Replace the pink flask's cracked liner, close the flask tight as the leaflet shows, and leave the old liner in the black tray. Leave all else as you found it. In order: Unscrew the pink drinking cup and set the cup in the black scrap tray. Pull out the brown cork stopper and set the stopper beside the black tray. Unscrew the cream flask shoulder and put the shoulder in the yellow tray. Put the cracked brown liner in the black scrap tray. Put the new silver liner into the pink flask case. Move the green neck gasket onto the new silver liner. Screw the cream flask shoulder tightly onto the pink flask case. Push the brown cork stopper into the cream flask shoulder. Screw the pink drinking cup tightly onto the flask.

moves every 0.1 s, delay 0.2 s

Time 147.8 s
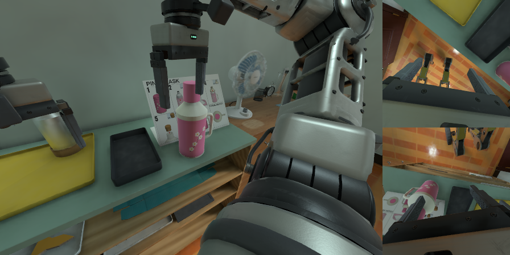C530 R496524322500600500439500421110e564492324 L434542291500600500561500579110e407510228 E447531

hold
R500498500 L500498500
R500495500e500495500 L500495500e500495500
R500489500e500489500 L500489500e500489500
R500484500e500484500 L500484500e500484500
R500480500e500481500 L500480500e500481500
R500476500e499478499 L501476500e501478500
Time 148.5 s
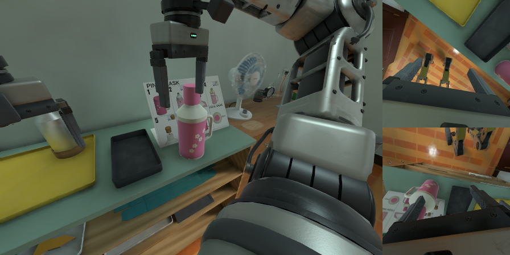C530 R496523322500600500439500421110e564493324 L433541291500600500561500579110e408511228 E447531

R500476500e499478499 L500476500e501478500
R500479500e500480500 L500479500e500479500
R500481500e500480500 L500481500e500480500
R500481500e500480500 L500481500e500480500
R500479500e500480500 L500479500e500480500
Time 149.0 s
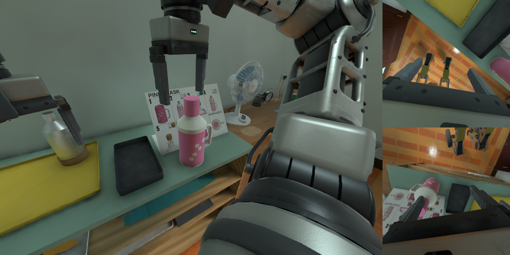C530 R496522322500600500439500421110e564492324 L434540291500600500561500579110e408510228 E447531

R500480500e500480500 L500480500e500480500
R500481500e500480500 L500481500e500480500
R500480500e500480500 L500480500e500480500
R500480500e500480500 L500480500e500480500
R500480500e500480500 L500480500e500480500
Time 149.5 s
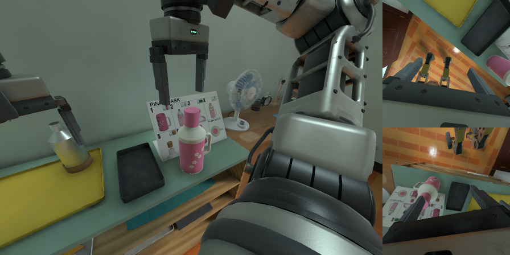C530 R496522322500600500439500421110e564492324 L434540291500600500561500579110e408510228 E447531

R500480500e500480500 L500480500e500480500
R500481500e500480500 L500481500e500481500
R500481500e500481500 L500481500e500481500
R500481500e500481500 L500481500e500481500
R500481500e500481500 L500481500e500481500
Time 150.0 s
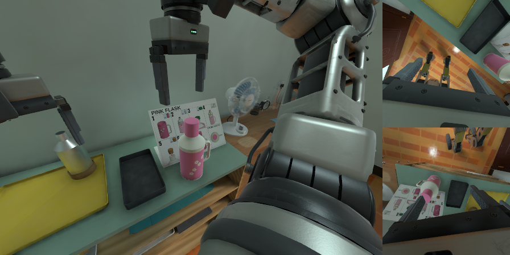C530 R496522322500600500439500421110e564492324 L434540291500600500561500579110e408510228 E447531

R500482500e500481500 L500482500e500481500
R500482500e500481500 L500482500e500481500
R500483500e500482501 L500483500e499482500
R500487500e501484502 L500487500e498485500
R500494500e501490502 L500493500e498491500
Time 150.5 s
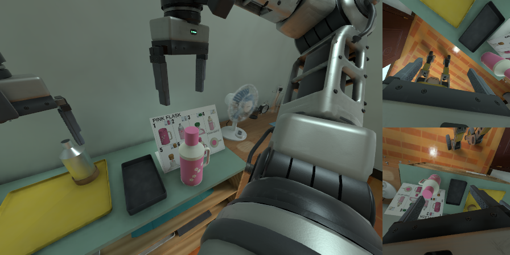C530 R496522322500600500439500421110e564492324 L434540291500600500561500579110e408510228 E447531

Re500497501
hold
hold
L500499500
R500499500
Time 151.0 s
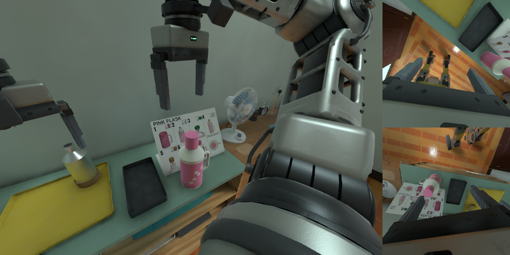C530 R496524322500600500439500421110e564492325 L434542291500600500561500579110e407511228 E447531

E505501
E523503
E551508
E583512
E612517
E635520
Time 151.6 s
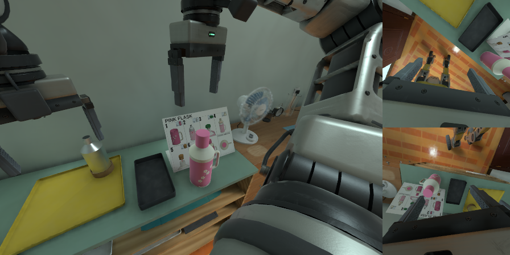C531 R508524322500600500429500429110e576492316 L442542299500600500570500571110e408510240 E454532

E650522
E655523
E650522
E635520
E612517
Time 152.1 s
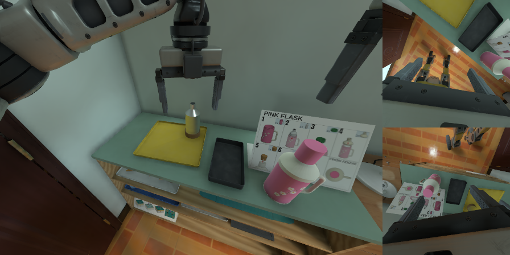C538 R570521291500600500400500497110e615489239 L507539320500600500600500503110e441508300 E498539

E582512
E548507
hold
hold
hold
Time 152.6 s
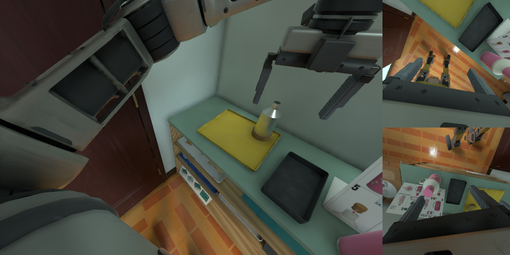C542 R591520249500600500411500546110e605488182 L550538305500600500589500454110e483506320 E527543

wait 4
R501500500500501500500
R502500499501503501500
R505500499502505503500
R507500498503508505500e500506492
R509500498504511506500e500508489
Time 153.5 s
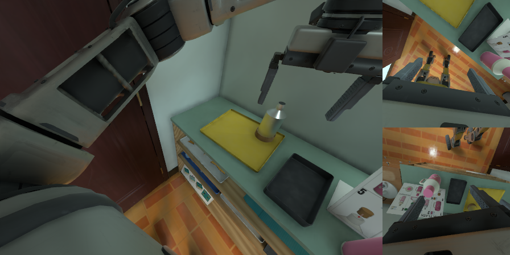C542 R592520248499600501413499550110e605488180 L551538305500600500588500452110e485506320 E528543

R511500498505514508500e502511487
R514502498506516510500e503515486
R516504498506518511500e503518486
R517505498506519513500e504520487
R517505499506519515500e505522487
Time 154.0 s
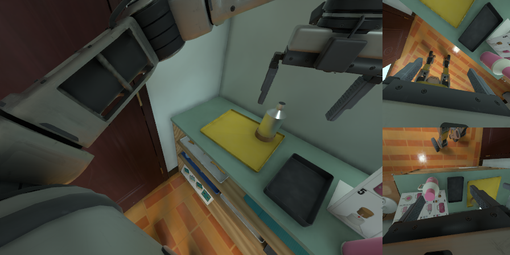C542 R597520247489599509425485565110e606494174 L551537305500600500588500452110e485506321 E528543

R518507500505520517500e506525489
R518510503505520518500e507527492
R517512506504520519500e507528494
R516514508503519520500e508528497
R514515511502517521500e509529501
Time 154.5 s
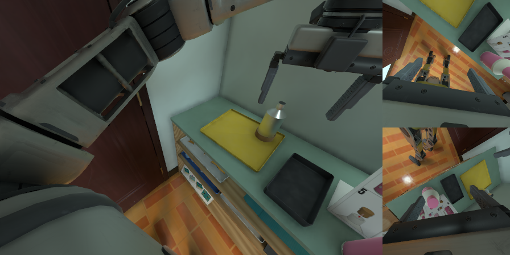C542 R606523246468590528462460584110e609507168 L551537305500600500588500452110e485506321 E528543

R512516515500516522500e510528506
R510517518498514522500e510527510
R507517521497512520500e510524513
R504517523496511519500e510522515
R502515525495509519500e509519517
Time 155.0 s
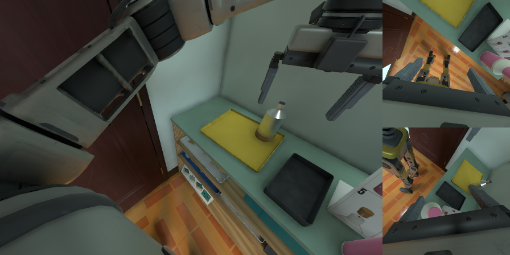C542 R614531253447571546510452587110e614523170 L551537305500600500588500452110e485506321 E528543

R500515526494508517500e509515519 Le499497500
R498514527493507515500e508511519
R496512528492506514500e509510522
R495511526492504512500e507506521
R495509523492504510500e506503519
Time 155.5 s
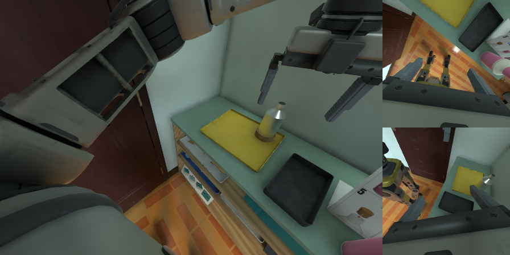C542 R616541267432553551542471586110e619533180 L551538305500600500588500452110e485506321 E528543

R495508521492504508500e505501517
R495507518493503506500e504500515
R495505514494502504500e503499512
R496504511496502503500e502499510
R497503509497501502500e501499507
